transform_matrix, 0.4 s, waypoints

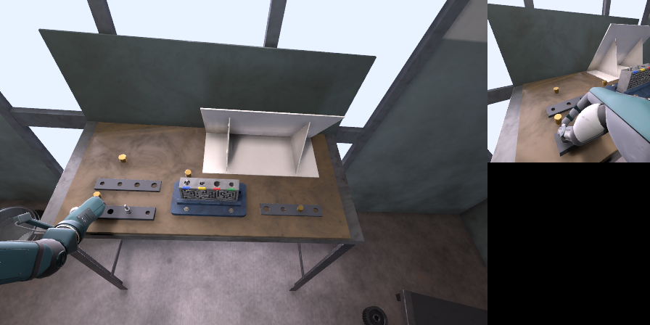R 577 22 920, 47 49 -73, 72 -69 0, 0, tips 15 37 124, 16 55 125, 6 43 73. Base. Camera 230 -362 1638, 59 -8 -80, -1 -100 9
matrix: 0.507 0.721 0.473 0.577 0.524 -0.693 0.494 0.022 0.684 -0.002 -0.729 0.920; gripper: 0.000; thumb: 0.015 0.037 0.124; index: 0.016 0.055 0.125; middle: 0.006 0.043 0.073
base: 0.000 0.000 0.000

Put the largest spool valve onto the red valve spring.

matrix: 0.507 0.720 0.474 0.577 0.524 -0.694 0.493 0.022 0.684 -0.002 -0.729 0.928; gripper: 0.001; thumb: 0.016 0.046 0.122; index: 0.018 0.047 0.122; middle: 0.006 0.043 0.069
